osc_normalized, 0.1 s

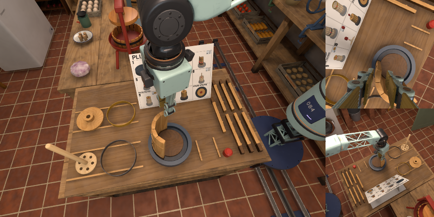R 962 6 1114, -2 -4 -100, -29 96 -3, 30. Camera 1010 291 1593, -6 -50 -86, -99 16 -2

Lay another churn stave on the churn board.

[0.012, -0.004, -0.063, 0.000, 0.000, -0.007, 0.66]
